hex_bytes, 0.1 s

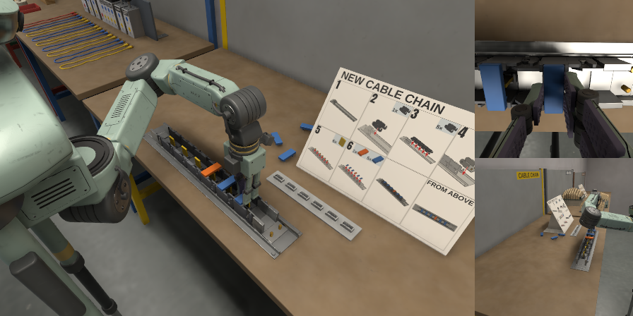R 0 570 502, 0 100 1, 67 0 -74, 21. Base. Camera 643, -2 67 74, 100 4 0

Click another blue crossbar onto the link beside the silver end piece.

800800800800800800FEB800800800
